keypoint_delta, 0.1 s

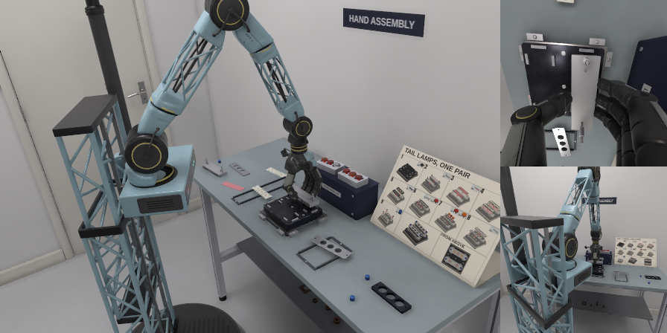R 111 843 1387, 1 100 0, 85 -1 53, 39, tips 0 -32 175, 30 30 178, 0 30 178, -30 30 178. Base. Camera 936, -5 46 89, 99 10 0

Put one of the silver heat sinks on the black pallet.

R498509503512499508487500493t500517495i500491498m500491498r500491498 B500500500
